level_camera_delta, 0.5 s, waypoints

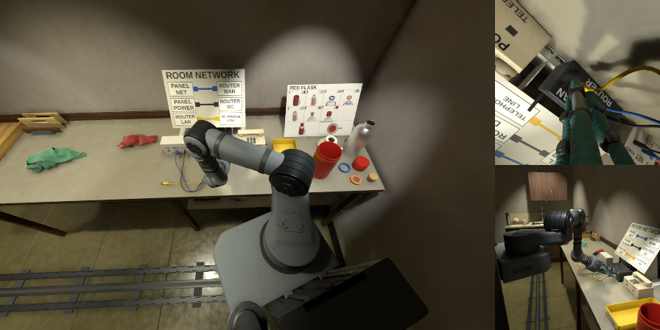R -137 841 629, -3 55 84, 2 84 -55, 18. Base. Camera 897, 0 84 55, 100 0 0

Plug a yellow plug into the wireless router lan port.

R501500516500500500482 B500500500
